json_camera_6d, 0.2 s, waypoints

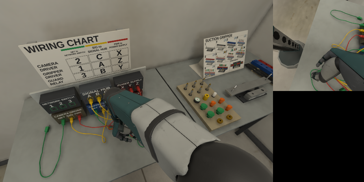R -19 215 572, 68 61 40, -72 47 51, 12, tips 15 27 125, 15 66 125, 6 43 75. Base. Head 53 49. Camera 698, 0 -66 -75
{"arm": {"position": [-0.019, 0.215, 0.572], "rotation": [-0.120, 0.634, -0.764, -0.721, 0.473, 0.507], "gripper": 0.012, "thumb": [0.015, 0.027, 0.125], "index": [0.015, 0.066, 0.125], "middle": [0.006, 0.043, 0.075]}, "base": [0.000, 0.000, 0.000], "head": [0.918, 0.849]}

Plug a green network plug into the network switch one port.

{"arm": {"position": [-0.015, 0.216, 0.578], "rotation": [0.017, 0.591, -0.806, -0.708, 0.576, 0.408], "gripper": 0.013, "thumb": [0.015, 0.027, 0.125], "index": [0.015, 0.066, 0.126], "middle": [0.006, 0.043, 0.075]}, "base": [0.000, 0.000, 0.001], "head": [0.918, 0.849]}
